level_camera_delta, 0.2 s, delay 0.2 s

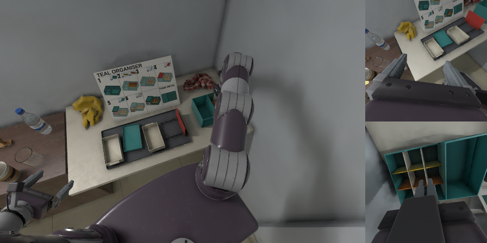R 220 814 632, 0 100 0, -94 0 -35, 10. L -433 616 136, 4 63 78, 93 27 -26, 94. Base. Head -30 59. Camera 920, 0 86 51, 100 0 0

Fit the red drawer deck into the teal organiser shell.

R500480499499500501501 L500500500500500500500 B500500500
